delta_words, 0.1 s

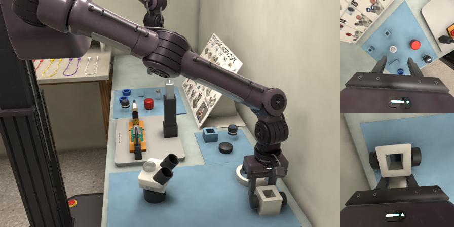R 255 641 672, 0 100 0, -99 0 -13, 44. L -70 502 1285, 0 100 0, -61 0 -80, 60. Base. Camera 655, 0 49 87, 100 1 0

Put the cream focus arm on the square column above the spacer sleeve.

R up 15 tipaway 0 close 18 L right 0 B500500500
